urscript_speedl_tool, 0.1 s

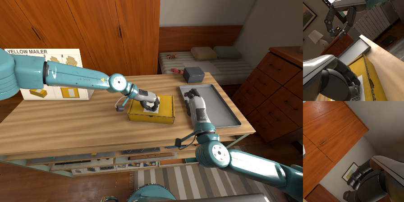R 153 333 311, -2 47 88, -1 -88 47, 14, tips 15 32 125, 21 61 126, 4 62 125. L 0 430 329, 18 98 4, -97 18 -17, 0, tips 13 -46 120, 21 -56 124, 4 -57 124. Base. Head -4 48. Camera 1333, 0 74 67, 100 0 0

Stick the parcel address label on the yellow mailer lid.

speedl(in_tool([0.000, 0.000, 0.000, 0.00, 0.00, 0.00]), a=5) # right
rq_move(217) # right
set_thumb([0.000, 0.000, 0.000]) # right
set_index([0.000, 0.000, 0.000]) # right
set_middle([0.000, 0.000, 0.000]) # right
speedl(in_tool([0.000, 0.000, 0.000, 0.00, 0.00, 0.00]), a=5) # left
rq_move(239) # left
set_thumb([0.002, 0.018, 0.001]) # left
set_index([0.000, -0.014, -0.005]) # left
set_middle([0.000, 0.000, 0.000]) # left
set_base([0.000, 0.000, 0.00])
set_head([0.00, 0.00])
